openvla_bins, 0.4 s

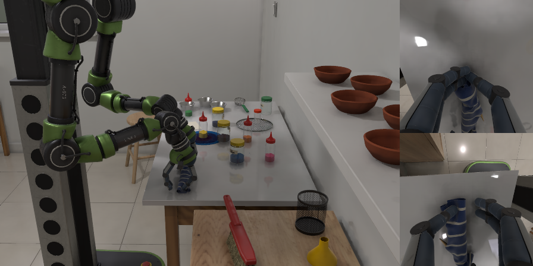R -77 182 1448, -18 91 36, -98 -16 -8, 31, tips 0 -25 145, 12 23 147, -12 23 147. L -58 113 1630, 1 93 37, 99 4 -11, 0, tips 0 8 145, 12 -2 146, -12 -5 146. Base. Camera 728, -1 -93 -37

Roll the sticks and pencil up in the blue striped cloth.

128 128 128 128 128 128 69 128 128 128 128 128 128 128 128 128 129 128 124 128 128 128 0 128 128 128 128 128 128 128 128 128 128 128 128
